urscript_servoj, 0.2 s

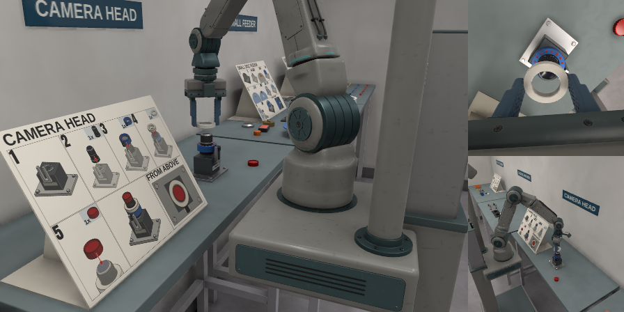R joints 36 18 4 114 -1 48 18, 430 -234 165, 1 0 -100, -76 -66 -1, 57. Torso joints 556. Base. Camera -62 771 409, 35 -89 -30, -93 -37 1
servoj([0.6269, 0.3135, 0.0723, 1.9953, -0.0226, 0.8309, 0.3130])
rq_move(124)
set_torso([0.556])
set_base([0.000, 0.000, 0.0000])

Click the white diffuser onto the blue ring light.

servoj([0.6373, 0.3321, 0.0690, 2.0087, -0.0196, 0.7996, 0.2943])
rq_move(147)
set_base([0.000, 0.000, 0.0001])
